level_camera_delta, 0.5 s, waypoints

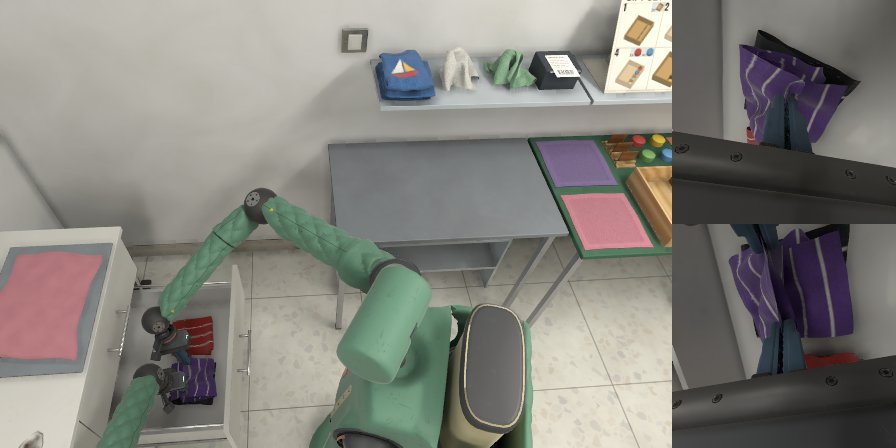R -466 1651 662, 31 91 -28, -95 29 -13, 2. L -454 1651 571, 26 94 21, -95 29 -13, 2. Base. Camera 2120, 2 79 61, 100 -3 0

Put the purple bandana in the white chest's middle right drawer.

R475527497500503501499 L478528497500500500498 B500500501
